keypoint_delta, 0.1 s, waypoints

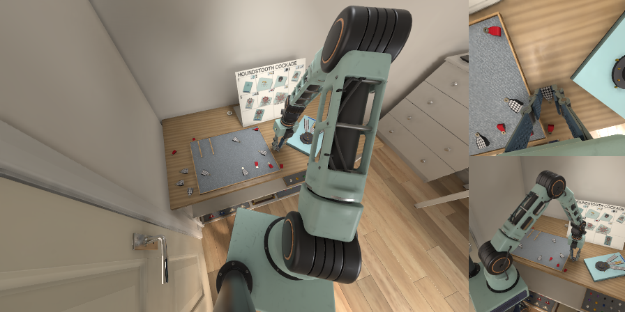R 236 699 489, 0 100 0, 96 0 26, 25. Base. Camera 730, 0 86 52, 100 0 0

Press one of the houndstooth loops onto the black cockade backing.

R500493499524499507475499494 B500499500
